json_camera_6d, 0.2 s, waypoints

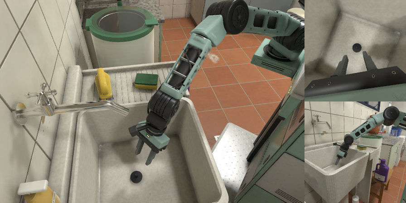R -31 196 744, -31 83 46, -69 -53 49, 45. Camera 810, -1 -67 -74
{"arm": {"position": [-0.031, 0.196, 0.744], "rotation": [-0.651, 0.169, -0.740, -0.693, -0.529, 0.489], "gripper": 0.045}}

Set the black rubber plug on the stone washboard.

{"arm": {"position": [-0.042, 0.223, 0.761], "rotation": [-0.651, 0.166, -0.741, -0.692, -0.531, 0.489], "gripper": 0.045}}
